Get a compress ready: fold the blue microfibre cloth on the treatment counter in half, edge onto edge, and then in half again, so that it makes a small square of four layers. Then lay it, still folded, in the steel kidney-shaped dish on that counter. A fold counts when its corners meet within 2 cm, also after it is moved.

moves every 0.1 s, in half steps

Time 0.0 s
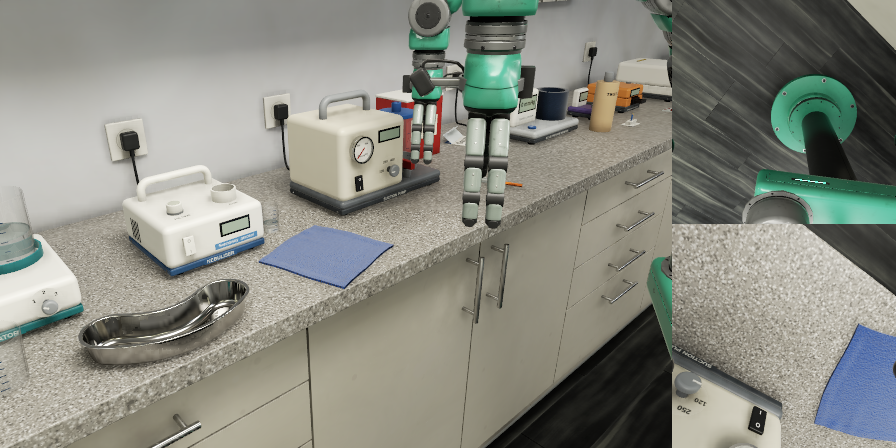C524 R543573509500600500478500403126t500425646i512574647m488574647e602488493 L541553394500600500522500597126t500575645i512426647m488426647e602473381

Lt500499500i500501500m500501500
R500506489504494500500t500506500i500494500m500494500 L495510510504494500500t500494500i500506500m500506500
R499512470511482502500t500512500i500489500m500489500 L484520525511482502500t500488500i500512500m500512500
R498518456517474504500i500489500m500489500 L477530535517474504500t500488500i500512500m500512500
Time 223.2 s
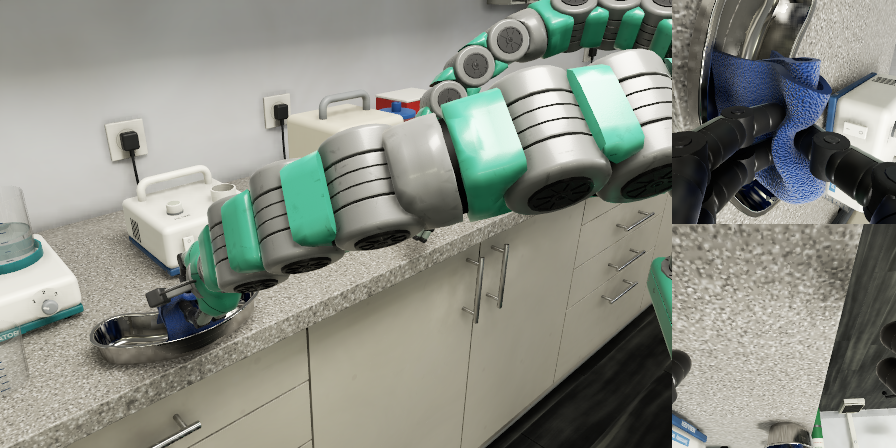C524 R527604484462586467565500424110t500436645i512563647m488563646e610518521 L450596409453563562462422550003t500513645i512493647m488493647e542530357

L500500500500500500500
L500500500
L499500498
L502506495497500499500
L505514492494500496500
L508518488493500494500
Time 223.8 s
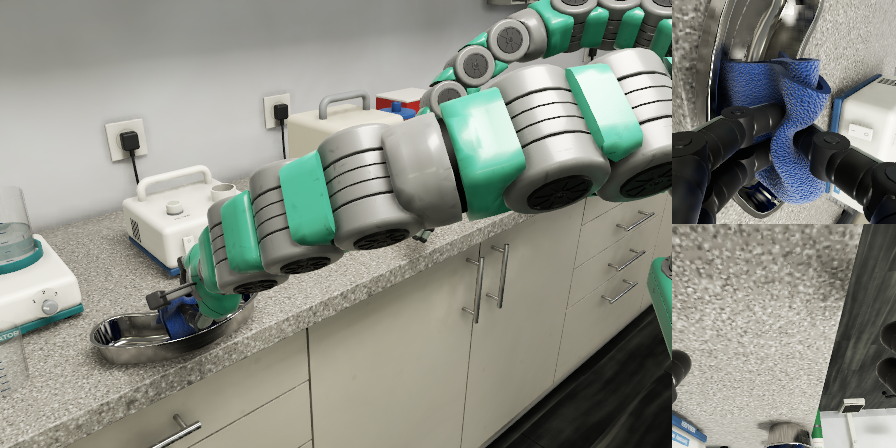C524 R527604484462586467565499424110t500436645i512563647m488563646e610518521 L451598408454565561461424552003t500513645i512493647m488493647e541529357

L511516489493500494500
L511514489492500495500
L510514487491500493500
L508510493
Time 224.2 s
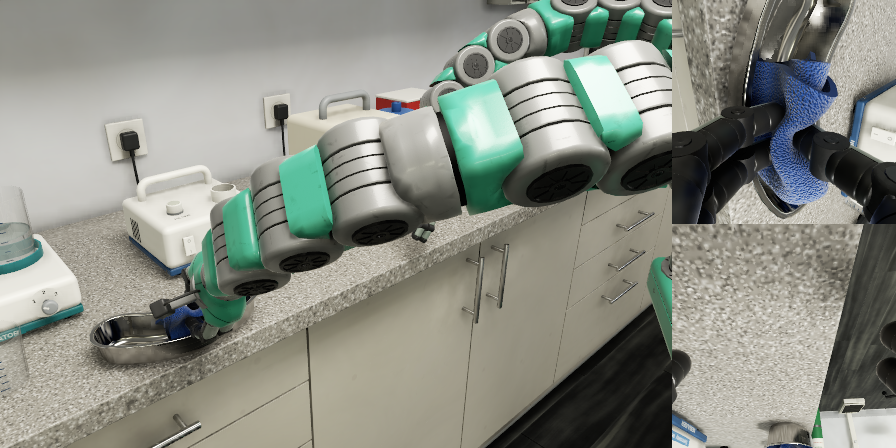C524 R527604484462586467565499424110t500436645i512563647m488563646e610518521 L453601405457570557457429556003t500512645i512493647m488493648e541528357

hold
L502500499
hold
hold
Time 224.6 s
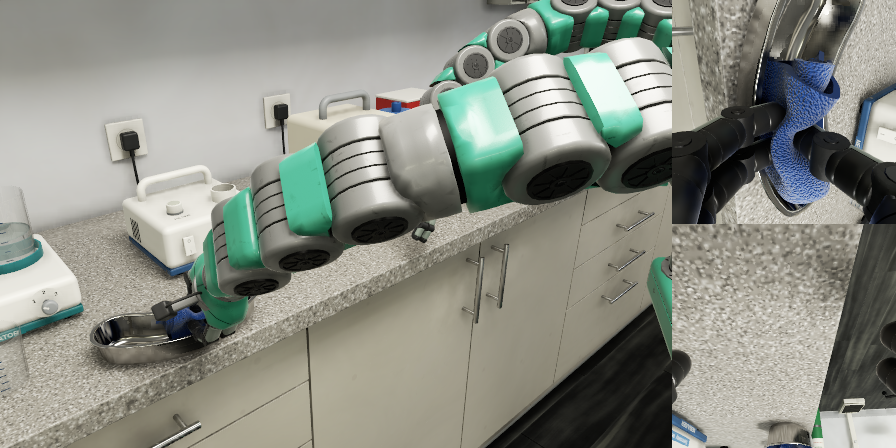C524 R527604484462586467565499424110t500436645i512563647m488563646e610518521 L454601405457571556457429556003t500512645i512493647m488493648e541527357

L502500495501502502500
L505502492503502503500
L509504490506500504500
L509504490507500506500
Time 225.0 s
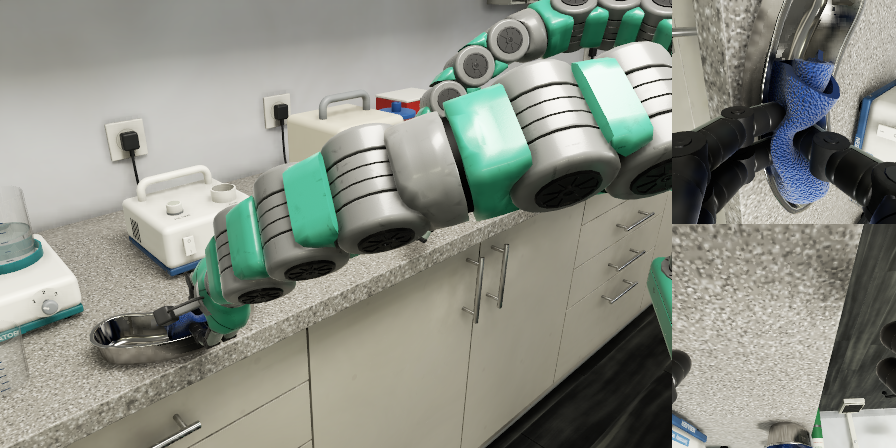C524 R527604484462586467565499424110t500436645i512563647m488563646e610518521 L455602404456569558458427555003t500512645i512493647m488493648e542529354

L508504488507500506500
L507504491507500506500
L504504494
hold
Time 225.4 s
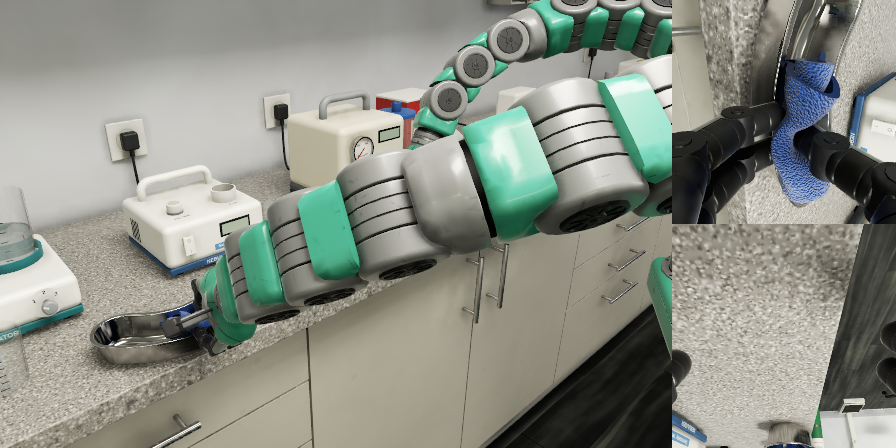C524 R527604484462586467565499424110t500436645i512563647m488563646e610518521 L456602402454565561461424552003t500513645i512493647m488493648e545531349

L500502500
hold
Lt500476488m500520490
Lt500487493i500509495m500509494
Lt500507499i500488499m500488499
Lt500522500i500479500m500476499
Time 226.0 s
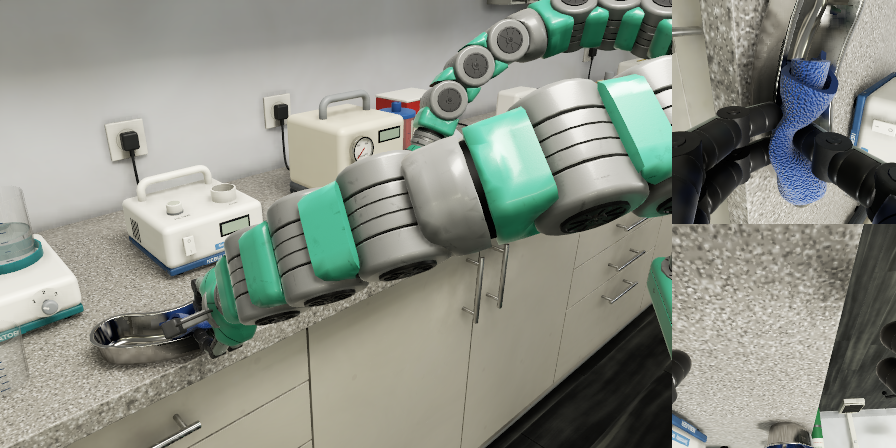C524 R527604484462586467565499424110t500436645i512563647m488563646e610518521 L456602402454565561461424552005t500513645i512491647m488491647e545531349

Lt500525501i500479500m500477500
Lt500522501i500478500m500478500
Lt500508500i500487500m500489500
Li500493500m500495500
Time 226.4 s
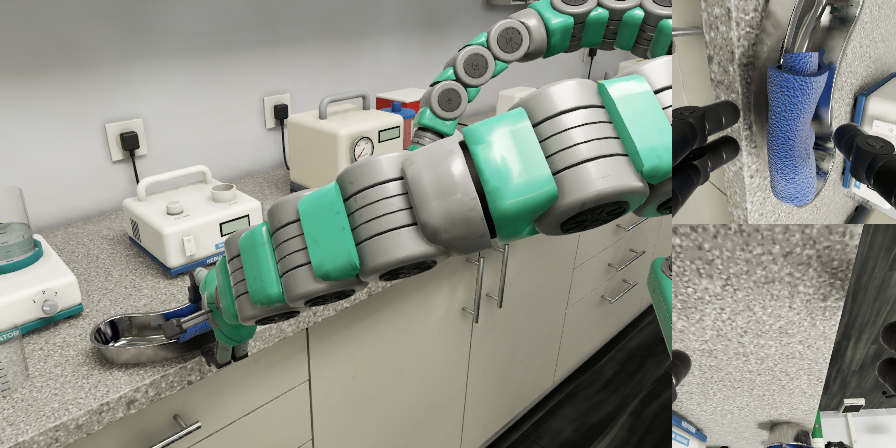C524 R527604484462586467565499424110t500436645i512563647m488563646e610518521 L456602402454565561461424552055t500538646i512467647m488466647e545531349

Lt500498500
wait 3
L500498500
L498498501
L499498503
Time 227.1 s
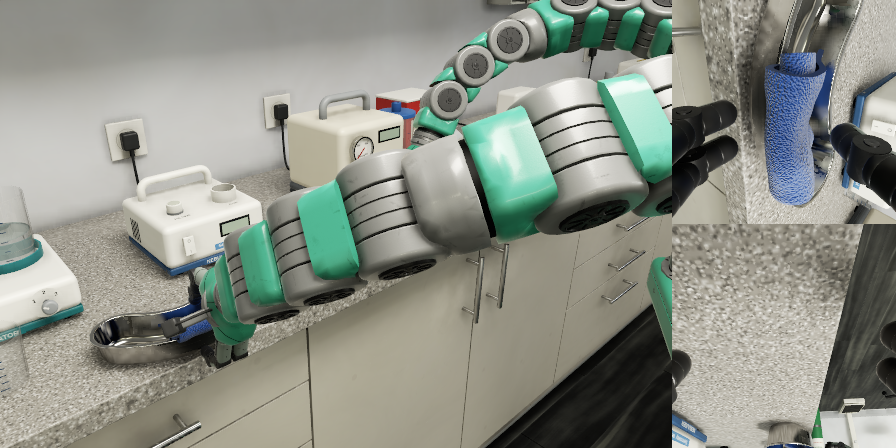C524 R527604484462586467565499424110t500436645i512563647m488563646e610518521 L456602402454565561461424552054t500536646i512465647m488465647e545531349

L499498503
L498496501
L498496501
hold
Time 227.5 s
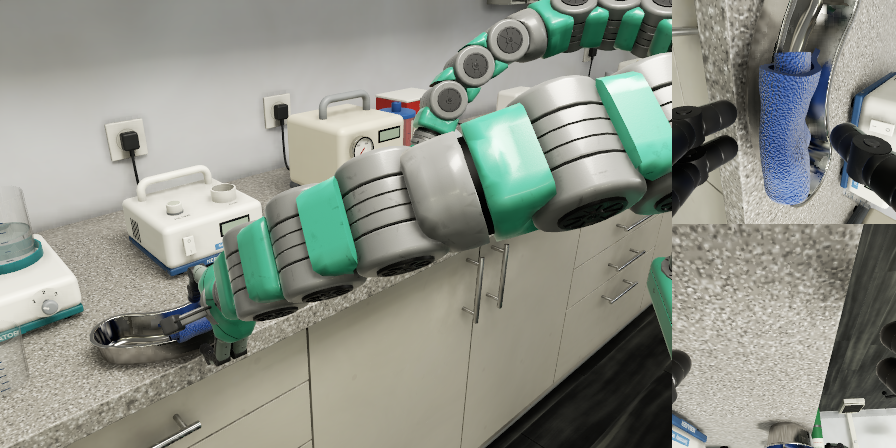C524 R527604484462586467565499424110t500436645i512563647m488563646e610518521 L456602403454565561461424552054t500536646i512465647m488465647e545531350

L500496500
L500494500
L500494500
L501494497
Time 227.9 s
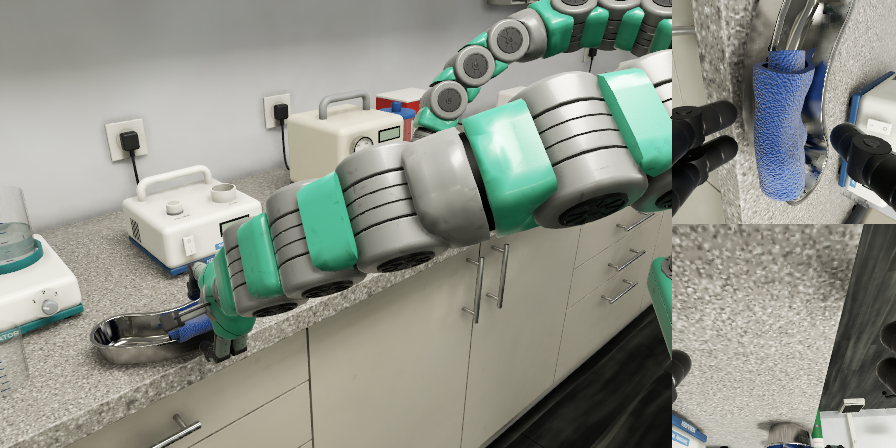C524 R527604484462586467565499424110t500436645i512563647m488563646e610518521 L456600403454565561461424552054t500536646i512465647m488465647e545530350

L504492494
L508490488
L514482482
L514474475
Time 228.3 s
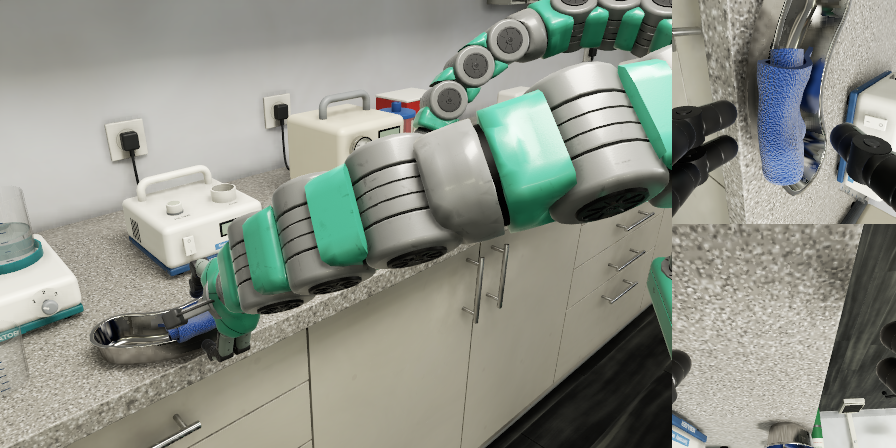C524 R527604484462586467565499424110t500436645i512563647m488563646e610518521 L458597400454565561461424552054t500536646i512465647m488465647e547528348

L500472468499504498500
L485472461494510496500
L469474458491514493500
L456478459488514492500e439502532
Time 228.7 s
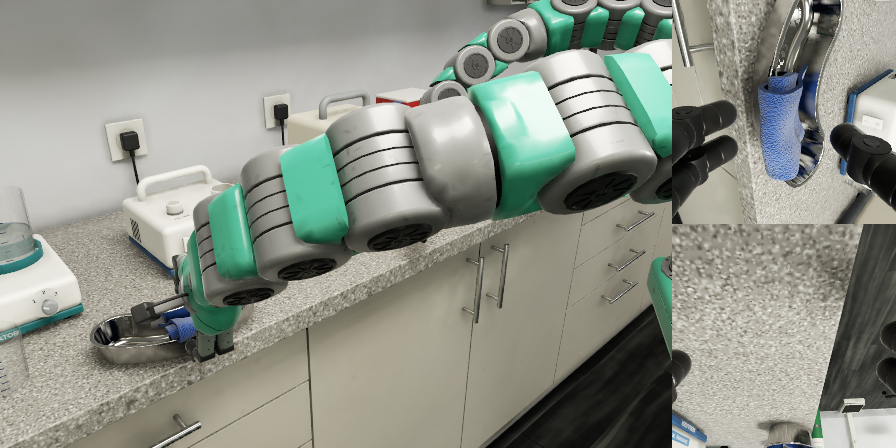C524 R527604484462586467565500424110t500436645i512563647m488563646e610518521 L454592391460569561462428558054t500536646i512465647m488465647e544526348

L453480462488514492500e431508531
L457484467491514493500e433520522
L471486479494510496500e453520512
hold
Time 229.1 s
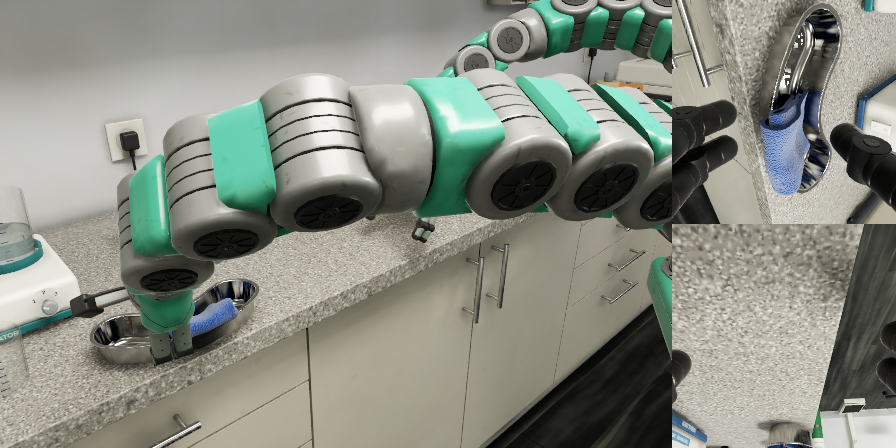C524 R527604484462586467565500424110t500436645i512563647m488563646e610518521 L447589386468574559464433565054t500536646i512465647m488465647e531529353

hold
hold
hold
L497500499
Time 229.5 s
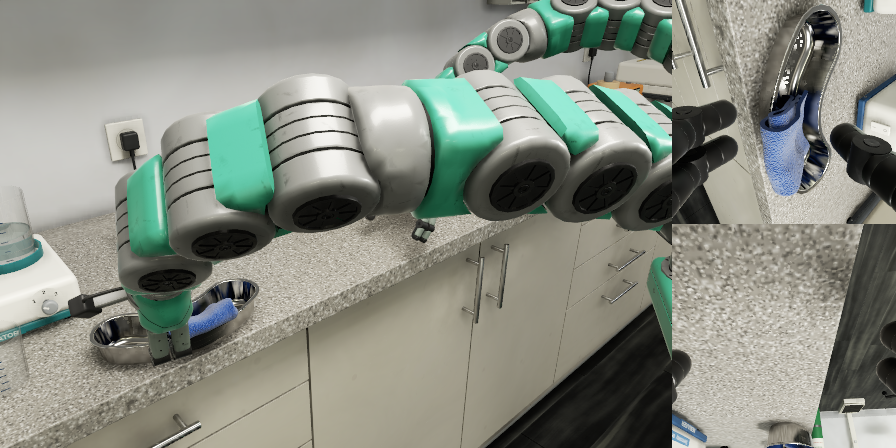C524 R527604484462586467565499424110t500436645i512563647m488563646e610518521 L447589386468574559464433565054t500536646i512465647m488465647e531529353

L503502501501498502500t500496500i500504500m500504500
L517510511507494506500t500496499i500503499m500503499
L529516521512488508500t500499500i500501500m500501500
L539526530514486509500t500497500i500502500m500503500
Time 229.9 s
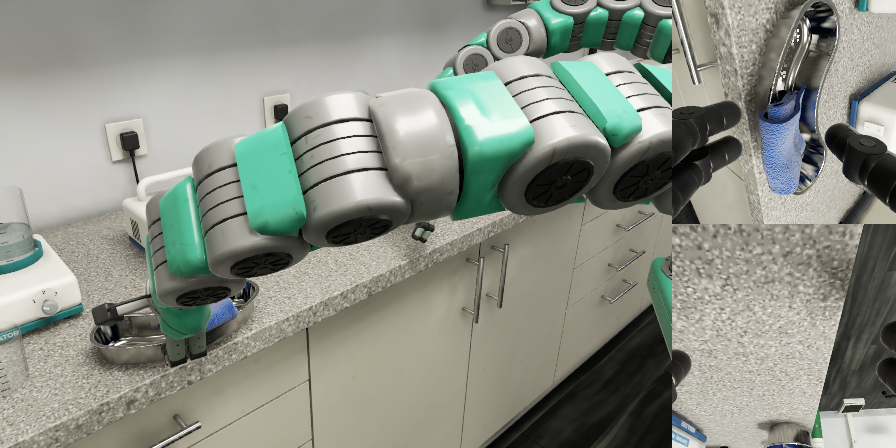C524 R527604484462586467565499424110t500436645i512563647m488563646e610518521 L450591389461569561464428559049t500533645i512467646m488467646e537526350

L542524531515484511500t500491498i500507499m500507499
L542524531515484511500t500499500i500502500m500502500e562514461
L535526534514486509500e547524471
L521526537512490508500e528526483
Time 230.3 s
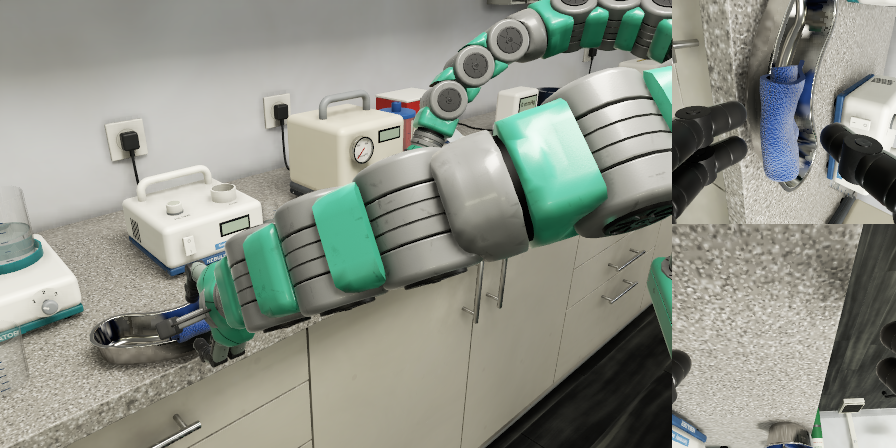C524 R527604484462586467565499424110t500436645i512563647m488563646e610518521 L457595395451560563464420548042t500530645i512471646m488471646e549528342

L506528532506494504500
L491524527
L483522524
L483520522
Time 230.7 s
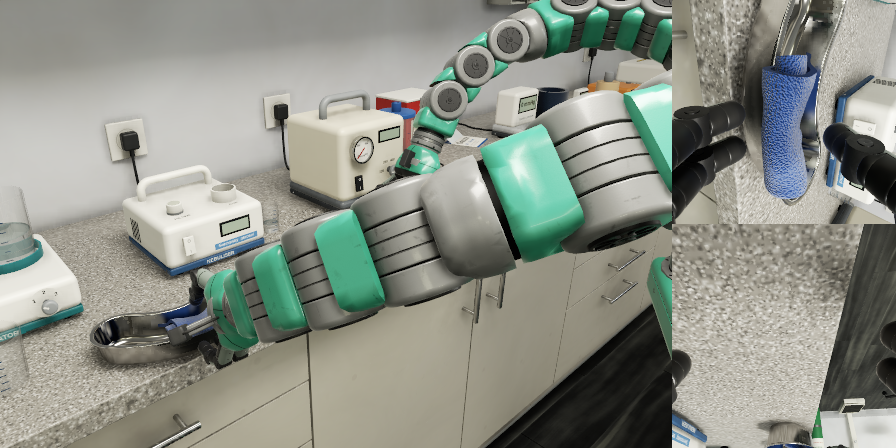C524 R527604484462586467565500424110t500436645i512563647m488563646e610518521 L456601401448557564465418545045t500532645i512470646m488470647e548532344

L490512513
L495506504
hold
hold
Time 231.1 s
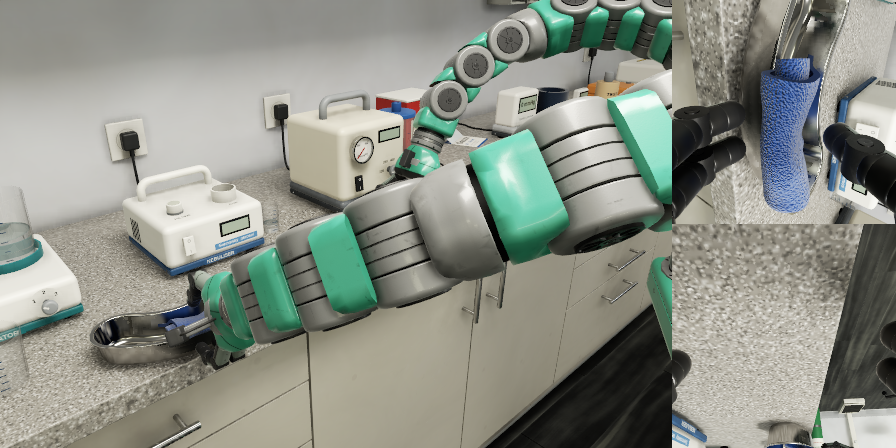C524 R527604484462586467565500424110t500436645i512563647m488563646e610518521 L455602403448557564464418545045t500532645i512470646m488470647e546534346

L500500500502498499500t500497500i500503500m500503500
Lt500492500i500508500m500508500
Lt500488500i500512500m500512500
Lt500488500i500512500m500512500
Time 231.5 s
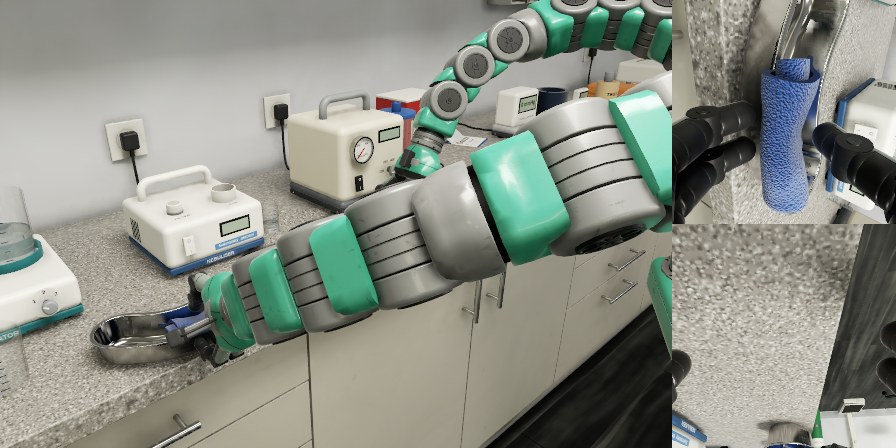C524 R527604484462586467565499424110t500436645i512563647m488563646e610518521 L455602403448557564464418544028t500523645i512478647m488478647e546534346

L502498499t500491500
Lt500494498i500505499m500505499
Lt500486494i500511496m500511496
Lt500478490i500517493m500517493
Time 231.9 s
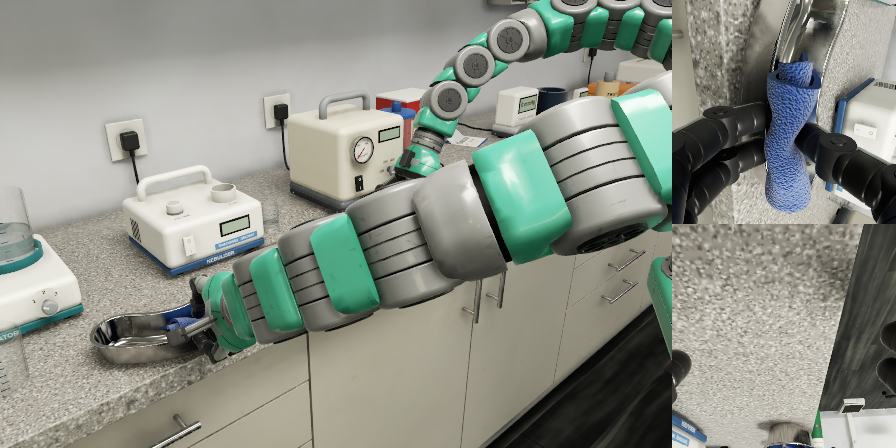C524 R527604484462586467565499424110t500436645i512563647m488563646e610518521 L455602402448557563464418544009t500512643i512487645m488487645e546534346

L500498500t500480491i500516494m500516494
Lt500484493
L500498500t500486494i500512496m500512496
Lt500487494i500511496m500511496
L500498500t500488495i500510497m500510497
Lt500490496i500509497m500509497
Lt500491496i500507497m500508497
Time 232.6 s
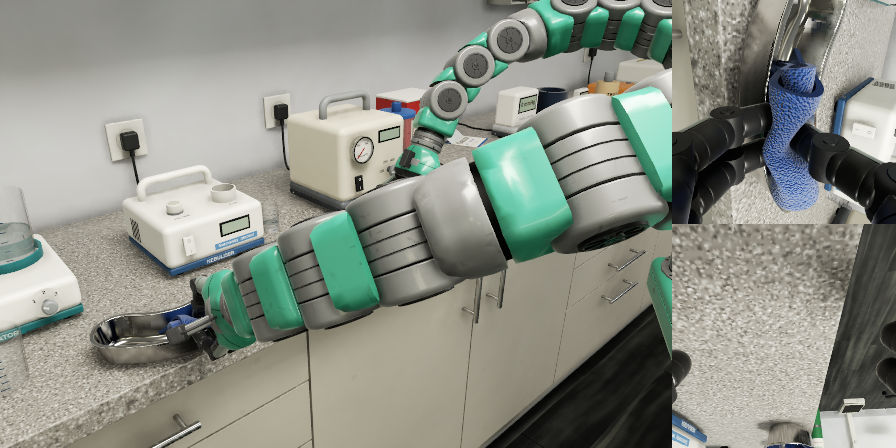C524 R527604484462586467565499424110t500436645i512563647m488563646e610518521 L455601402448557564464418544006t500511644i512488646m488488646e547533346

Lt500492497i500507498m500507498
Lt500494497i500505498m500506498
Lt500495498m500505498
Li500504499m500504499
Lt500496499i500503499
Lm500503499
Lt500497499i500503499
Lm500503499
L500500500499500498500t500498499i500502499m500502499
L501494497496500495500t500498500
L503490497491500493500i500501500m500502500
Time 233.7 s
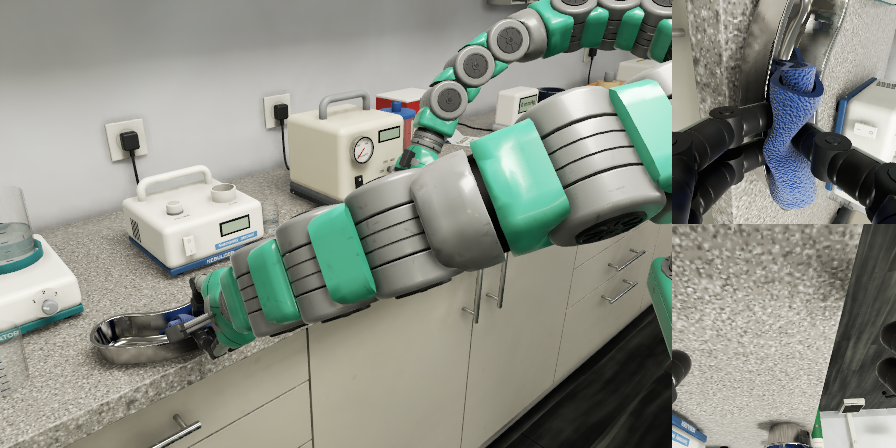C524 R527604484462586467565499424110t500436645i512563647m488563646e610518521 L455601402449559562462419546008t500513645i512488646m488487646e546532346

L504488494487500490500
L504488494487500488500
L504488494487500488500t500499499
L506488498487500490500m500502499
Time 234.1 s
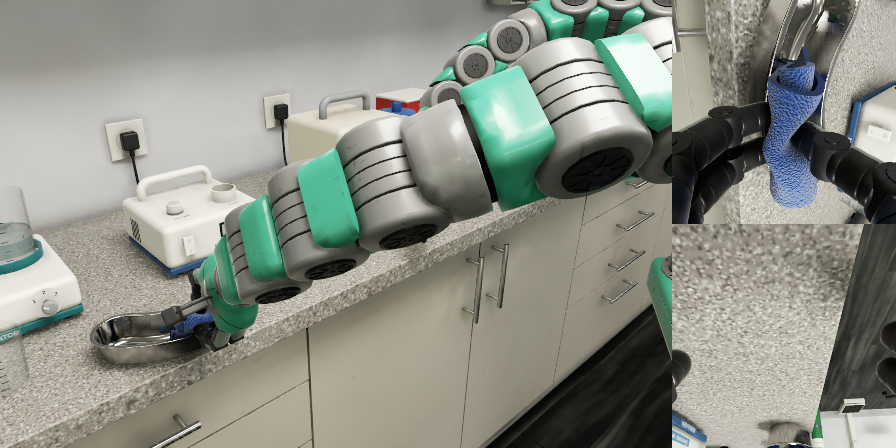C524 R527604484462586467565500424110t500436645i512563647m488563646e610518521 L456599401454569556456427553009t500513645i512487647m488487647e545524351

L504492499492500495500
Lt500499500
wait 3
Lt500499500i500501500m500501500
Lt500497499i500503499m500503499
Lt500493498i500506498m500506498
L498492501
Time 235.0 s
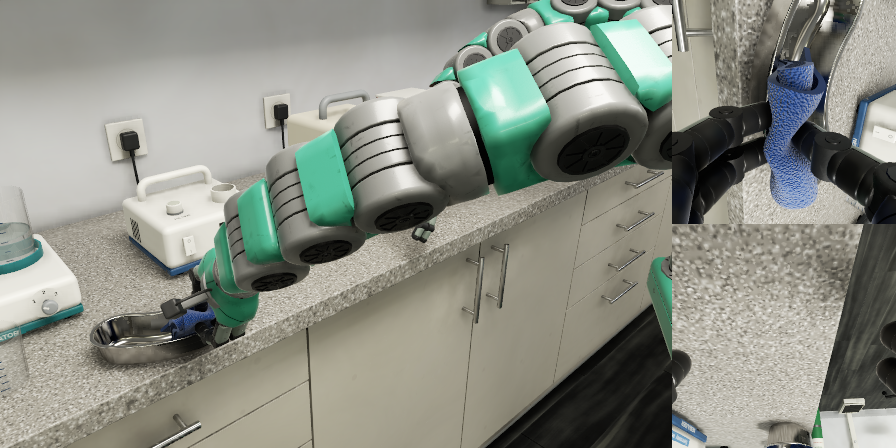C524 R527604484462586467565499424110t500436645i512563647m488563646e610518521 L457598401455571555455429555008t500512645i512488647m488488647e544521353

L495472504
L491458510t500495498
L487454516t500496498i500504498m500504498
L483460522500502500500i500504499m500504499
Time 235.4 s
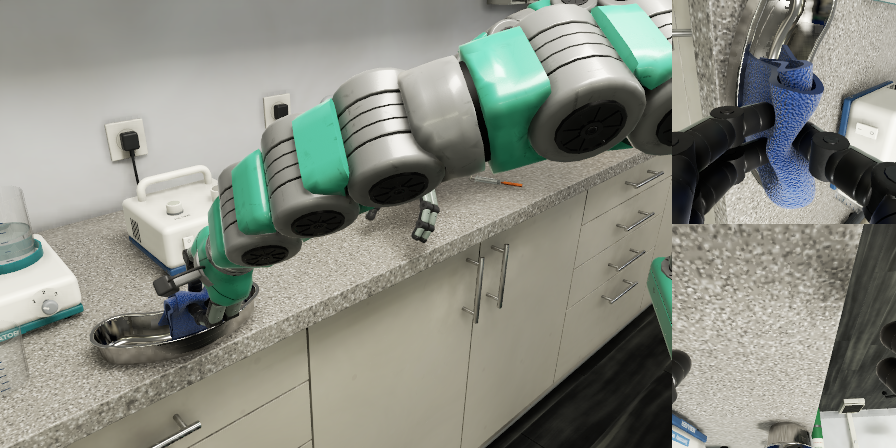C524 R527604484462586467565499424110t500436645i512563647m488563646e610518521 L455592402455571554455429555007t500512645i512488647m488488646e544518356

L477466528t500497499i500503499
L472472532500502500500t500496499i500504499
L469476536500502500500
L469484538
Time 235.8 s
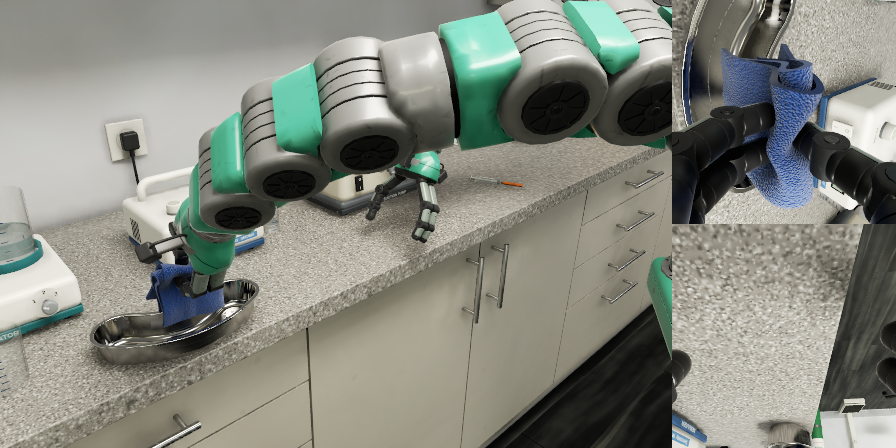C524 R527604484462586467565500424110t500436645i512563647m488563646e610518521 L450584409456571555456430556007t500512645i512488647m488488647e540517363

L469492536t500497499i500503499m500503499
L471500537
L473504536t500498499i500502499m500502499
L476510526
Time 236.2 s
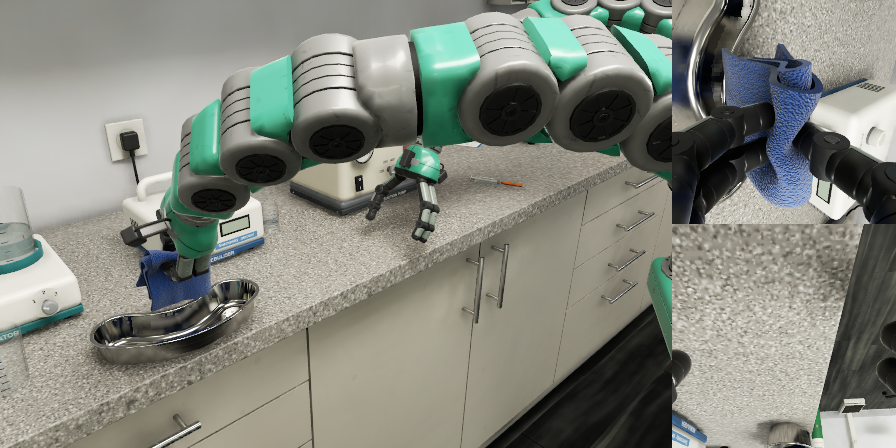C524 R527604484462586467565500424110t500436645i512563647m488563646e610518521 L443583417456571555456430556008t500513645i512488647m488488647e535520371

L483522517
L493530509
L500530504t500497499i500503499m500503499
L502524499
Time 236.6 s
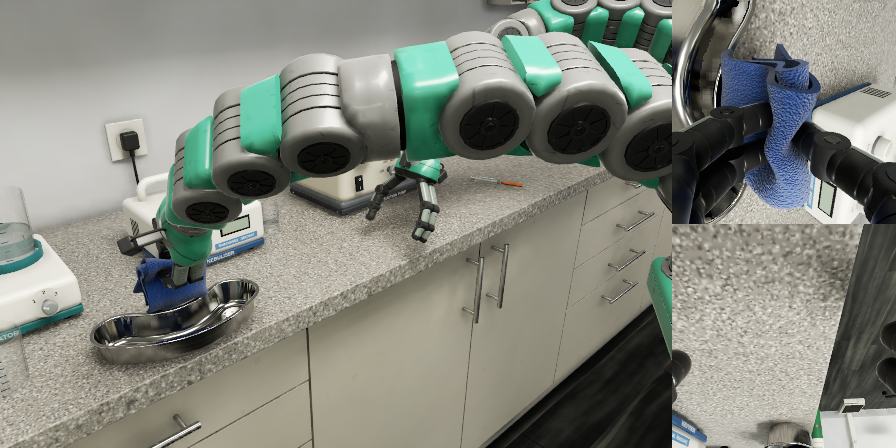C524 R527604484462586467565499424110t500436645i512563647m488563646e610518521 L441589419456571555456430556008t500513645i512488647m488488647e532524373

Lt500496499
hold
hold
L500500500t500497499
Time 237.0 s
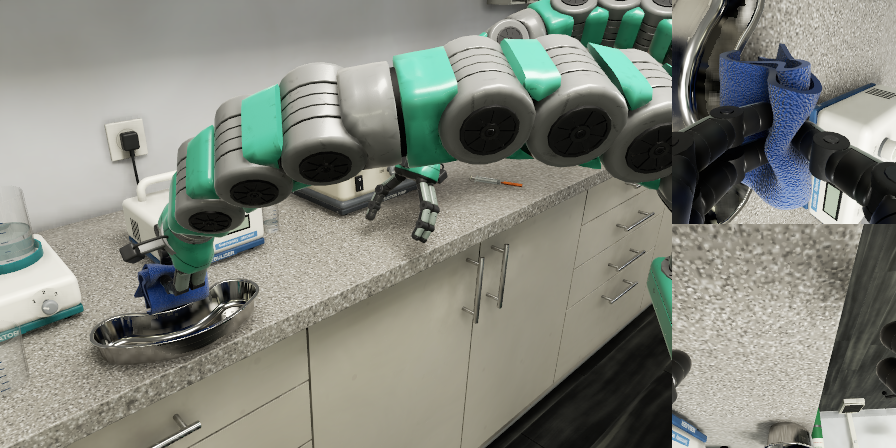C524 R527604484462586467565499424110t500436645i512563647m488563646e610518521 L441590419456571555456430556008t500512645i512488647m488488647e532524373

hold
Lt500498499
Li500502499
Lm500502499
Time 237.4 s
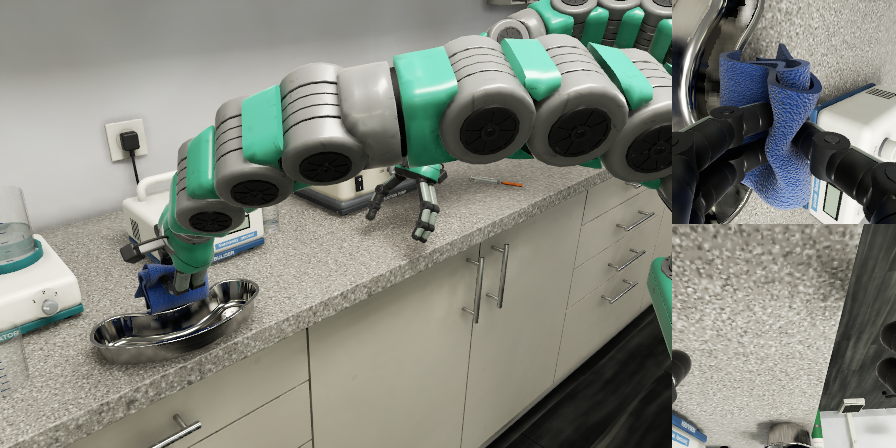C524 R527604484462586467565499424110t500436645i512563647m488563646e610518521 L441590419456571555456430556008t500513645i512488647m488488647e532524373

hold
Li500503499m500503499
Lt500497499
L503504497500502500500t500496499i500504499m500504499
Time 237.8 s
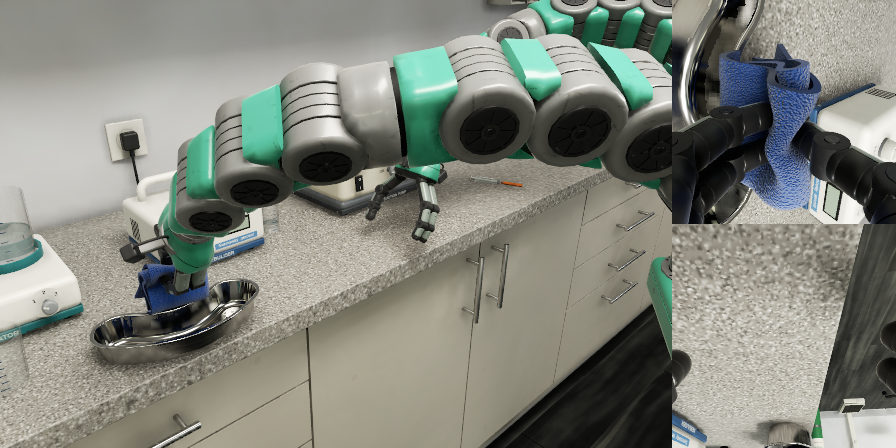C524 R527604484462586467565499424110t500436645i512563647m488563646e610518521 L441590419456571555456430556008t500513645i512487647m488488647e532524373

L509512490
L513518484
L516522481t500497499i500503499m500503499
L516522481497500499500t500498499
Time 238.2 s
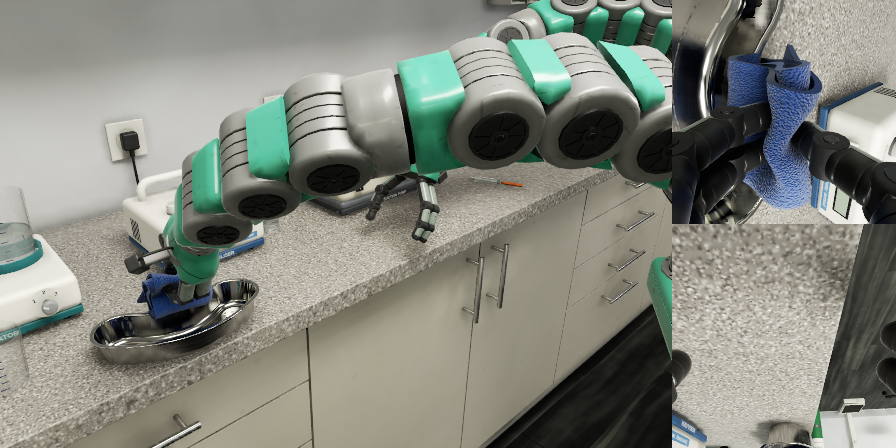C524 R527604484462586467565499424110t500436645i512563647m488563646e610518521 L443593416456571555456429556008t500512645i512488647m488488647e534524370

L516524481496500495500i500502499m500502499
L516522481493500494500t500499499
L515520479493500494500
L518518480491500493500t500498499
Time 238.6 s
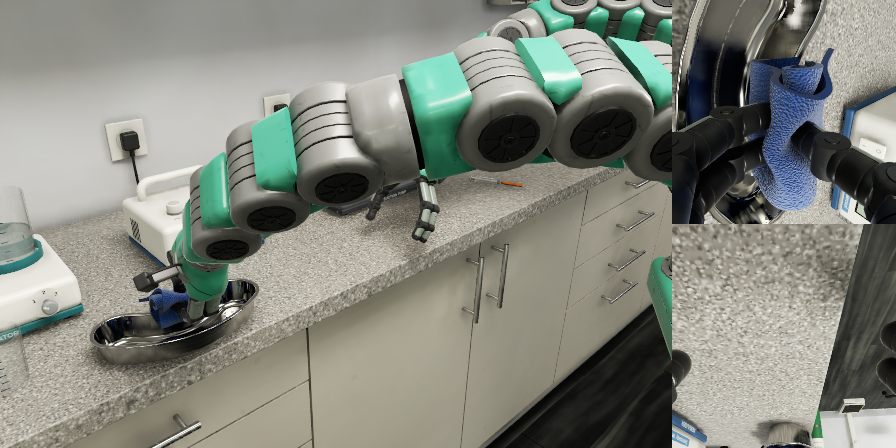C524 R527604484462586467565499424110t500436645i512563647m488563646e610518521 L447598412459574553454433558008t500513645i512488647m488488647e535524367

L518516480491500493500t500496499i500504499m500504499
L513512484491500493500t500495499m500505499
L506506489i500505498
hold
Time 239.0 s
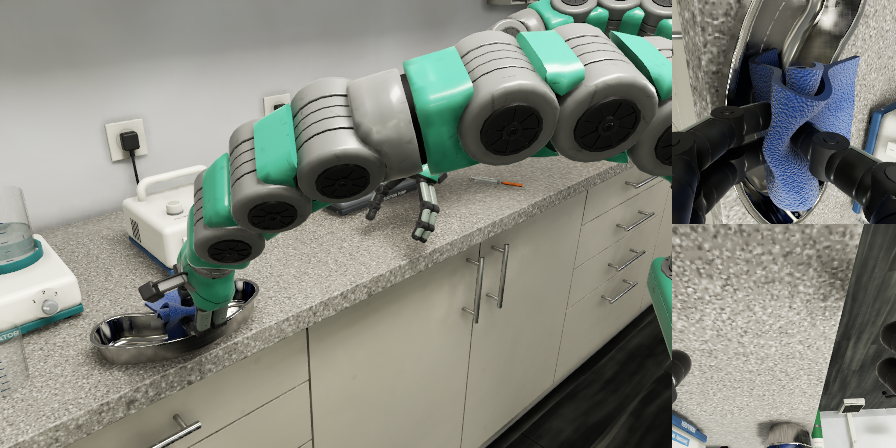C524 R527604484462586467565499424110t500436645i512563647m488563646e610518521 L450601409462579548451438562007t500512645i512488647m488488647e535523367

Lt500497499i500504499m500504499
Lt500498499i500503499m500503499
L502500499i500502500
L506500493i500502499m500502499
L511500489t500498500
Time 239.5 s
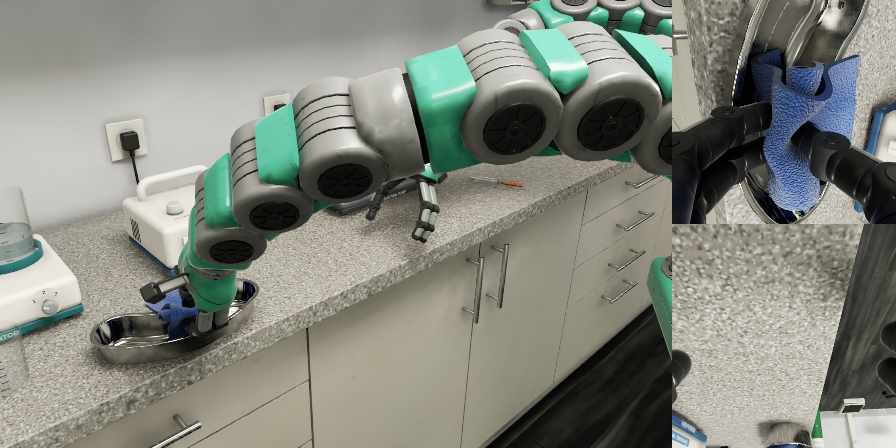C524 R527604484462586467565499424110t500436645i512563647m488563646e610518521 L451601408462579548451438562008t500513645i512488647m488488647e535522367

L512502487t500499500
L512502487
L512502487
L512502487
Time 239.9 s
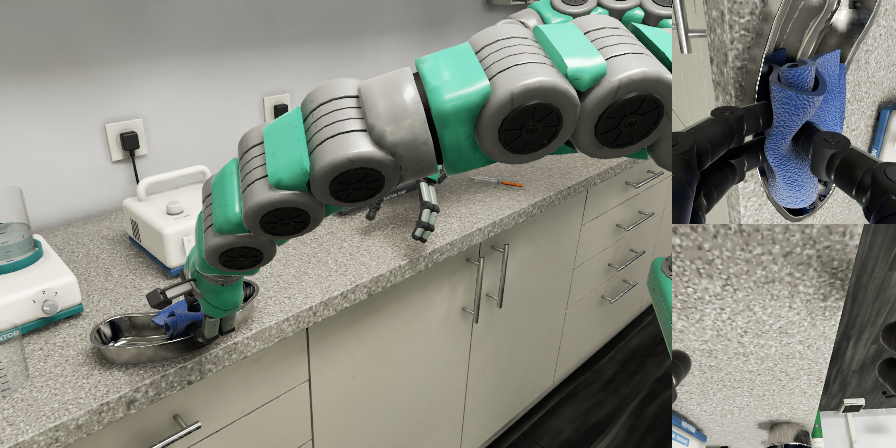C524 R527604484462586467565499424110t500436645i512563647m488563646e610518521 L453601405462579548451438562008t500513646i512488647m488488647e537521364

L510504487
L508504488
L508506488
L506506489
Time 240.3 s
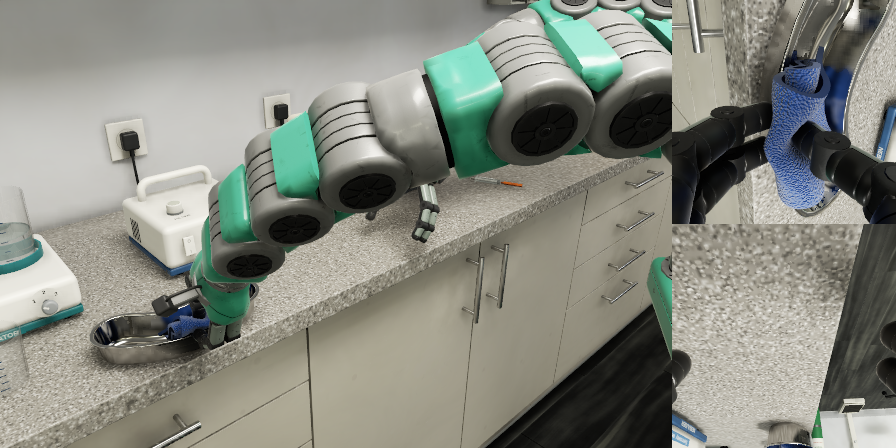C524 R527604484462586467565499424110t500436645i512563647m488563646e610518521 L455602403462579548451438562008t500513646i512488647m488488647e539521362

L504504494
hold
hold
hold
hold
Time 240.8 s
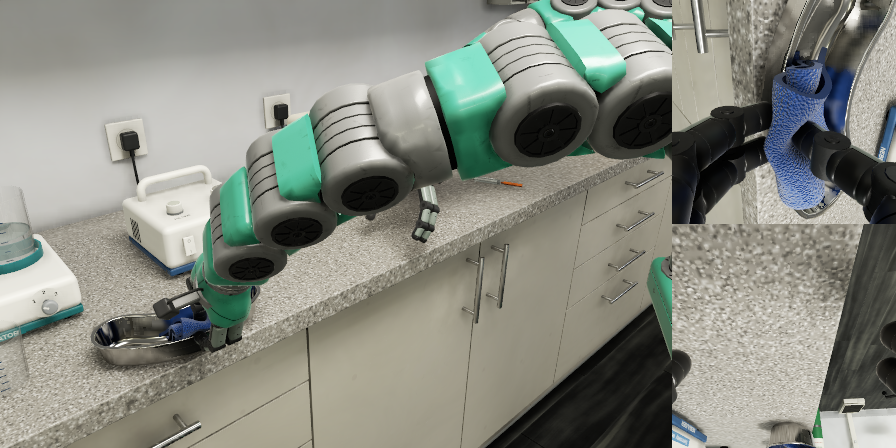C524 R527604484462586467565499424110t500436645i512563647m488563646e610518521 L456602402462579548451438562008t500513646i512488647m488488647e539521361

L497500499501504497500
L497500497504506494500
L494500496507508491500
L497500497508510488500
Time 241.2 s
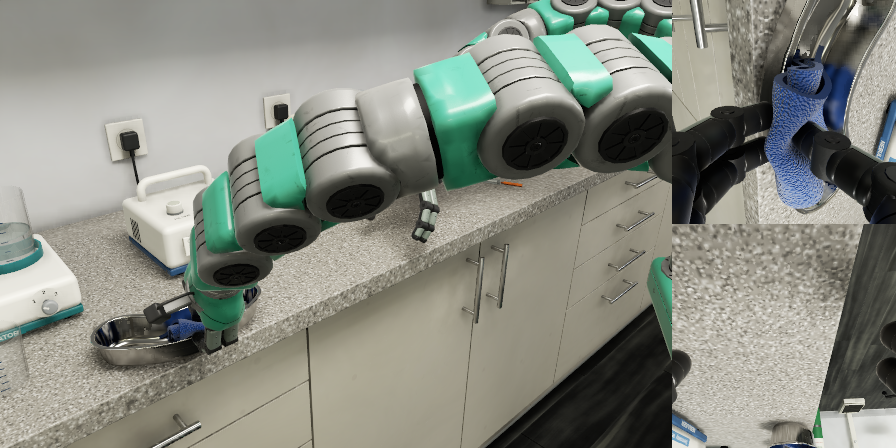C524 R527604484462586467565500424110t500436645i512563647m488563646e610518521 L455603402468579553451439562008t500513646i512488647m488488647e536523360

L495500498508510488500
L494498496507510491500
L497502497507510491500
L497498497508508493500
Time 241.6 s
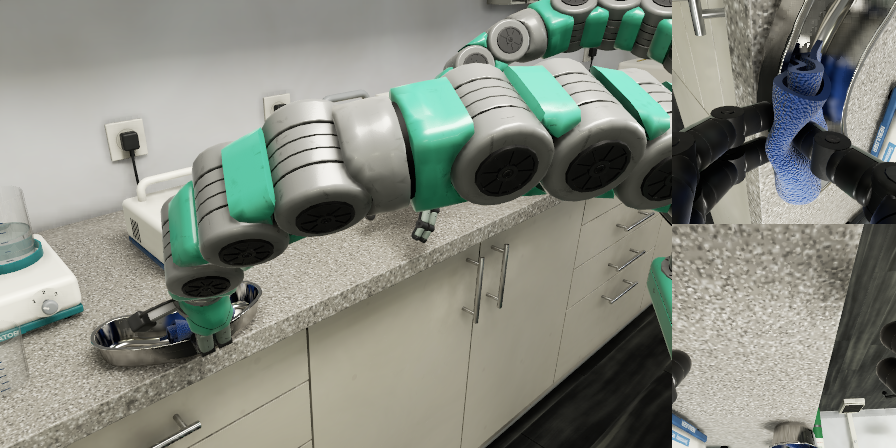C524 R527604484462586467565500424110t500436645i512563647m488563646e610518521 L454602401477578559451439562009t500513646i512488647m488488647e531529360

Li500501500
hold
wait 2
L498500501t500501500i500499500m500499500
Lt500509500i500491500m500491500
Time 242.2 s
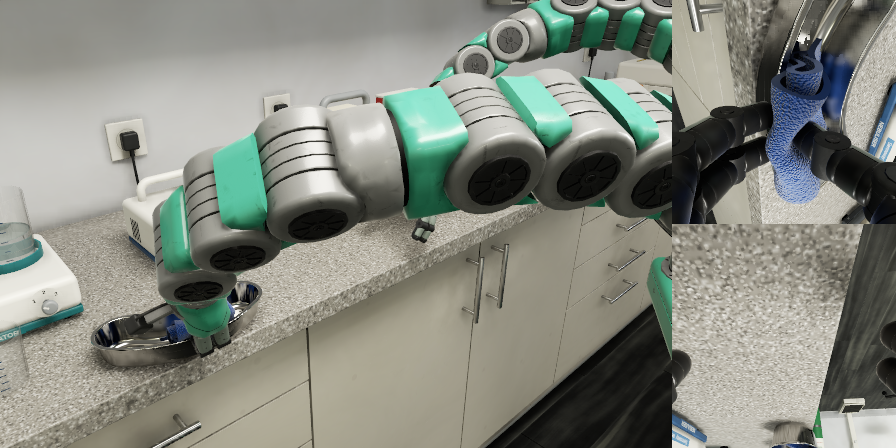C524 R527604484462586467565499424110t500436645i512563647m488563646e610518521 L454602401479577560451438562009t500513646i512488647m488488647e530530360

L499498503t500519500i500481500m500481500
L499498503t500520499i500479499m500480499
L499498503t500515499m500484499
L499500503
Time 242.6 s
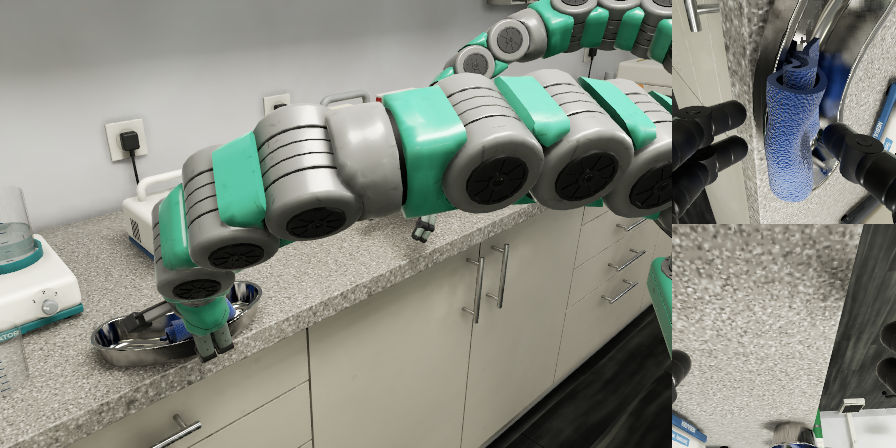C524 R527604484462586467565499424110t500436645i512563647m488563646e610518521 L454602402479577560451438562048t500533646i512468647m488469647e529530360

L499498503i500497500
L499498503
L498498501
L498498501
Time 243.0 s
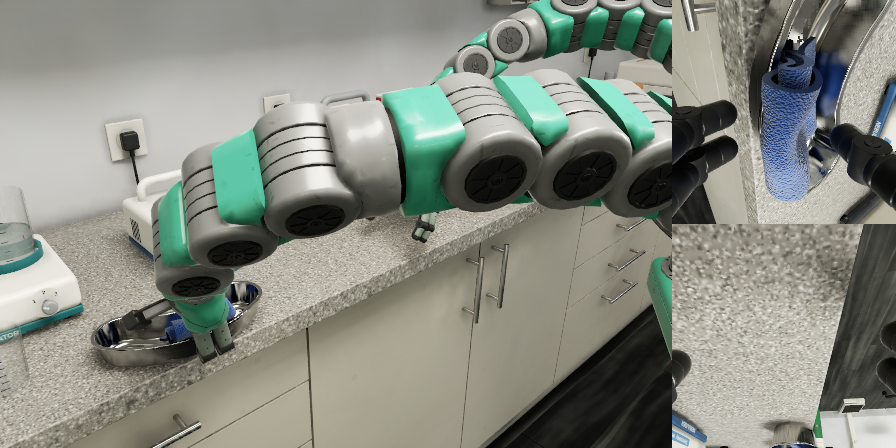C524 R527604484462586467565499424110t500436645i512563647m488563646e610518521 L454601402479577560451438562054t500536645i512465646m488465646e529530360

L499498503
L499498503
hold
hold
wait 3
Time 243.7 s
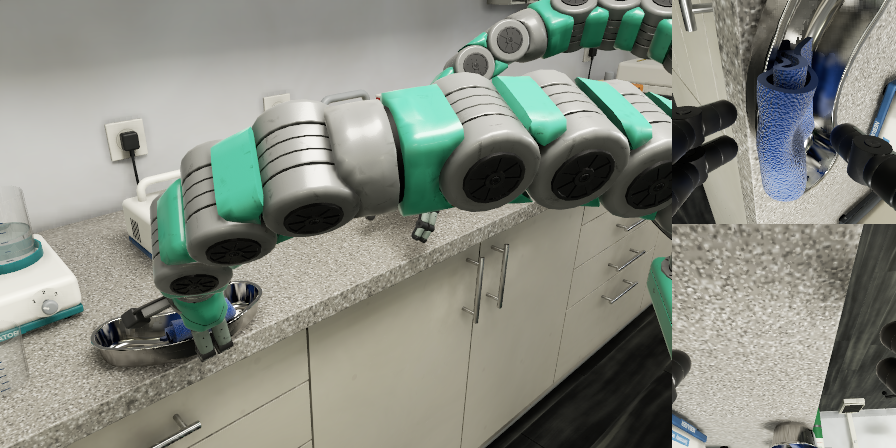C524 R527604484462586467565499424110t500436645i512563647m488563646e610518521 L453601402479577560451438562054t500536645i512465647m488465646e529530361

L504484488t500503500i500497500m500497500
L507466474
L502458461500502504500
L494460457498504507500
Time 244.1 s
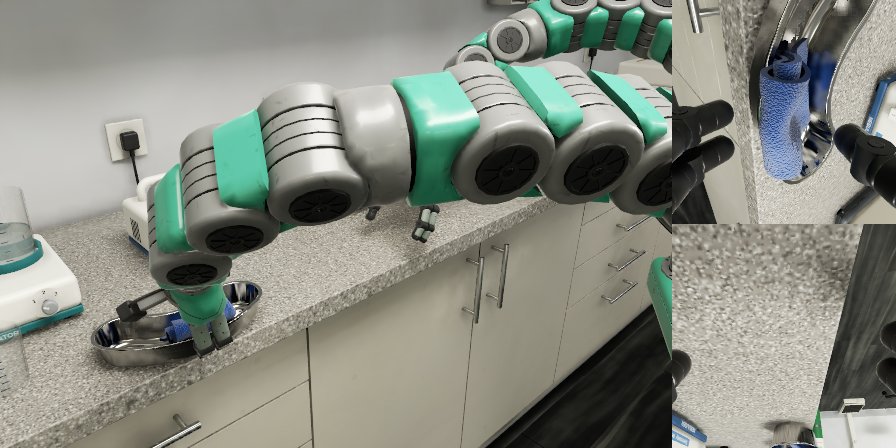C524 R527604484462586467565499424110t500436645i512563647m488563646e610518521 L454596398478577560452438562059t500538645i512463646m488462646e531527358

L480468454497504514500
L469474454496504519500
L466482457496504519500
L472486466498504516500
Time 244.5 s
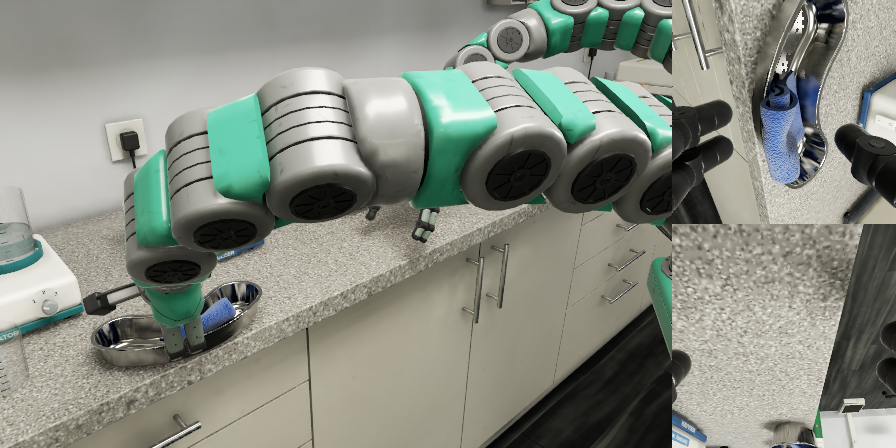C524 R527604484462586467565500424110t500436645i512563647m488563646e610518521 L449590388472575559461435565059t500539645i512463646m488462646e531528354

L483490479
L493494492500500504500
hold
hold
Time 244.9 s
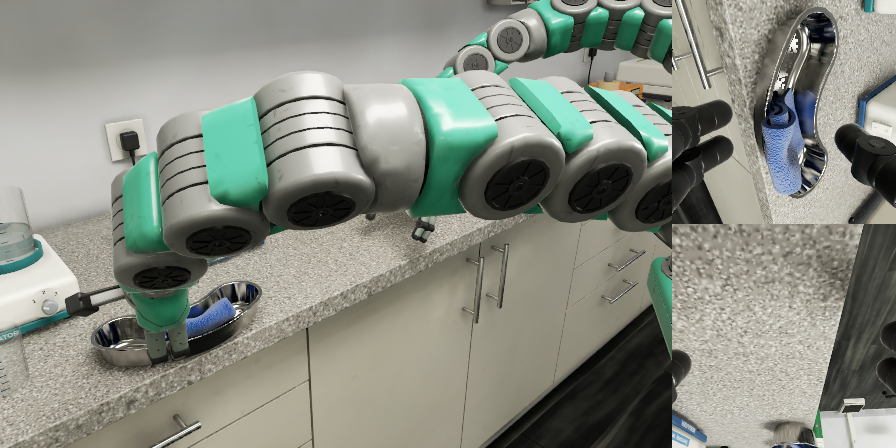C524 R527604484462586467565499424110t500436645i512563647m488563646e610518521 L446589386469575559465433566059t500539645i512463646m488462646e530529353

L485508510492502497500
L469518520486504492500
L461526532482504492500
L460526530482504492500
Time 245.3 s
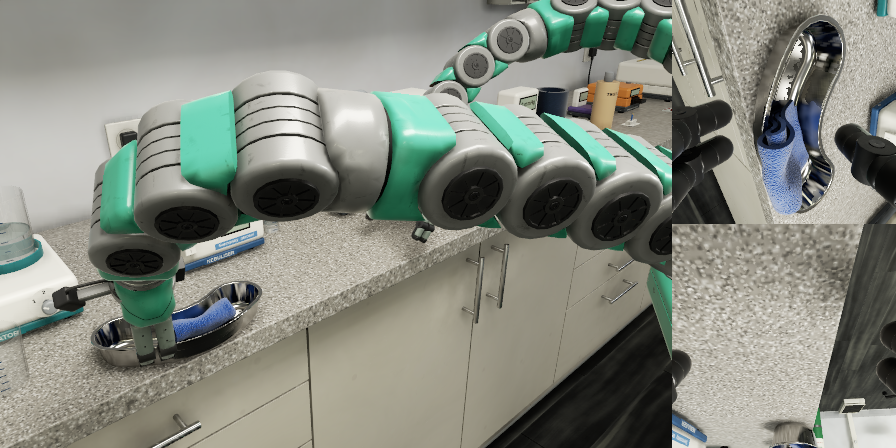C524 R527604484462586467565500424110t500436645i512563647m488563646e610518521 L441592389473580553464440572059t500539645i512462646m488462646e523535360

L467522526484504493500e446560532
L471518520487502494500e452556510
L476512516492502497500e460554492
L487514511497502497500e475544490
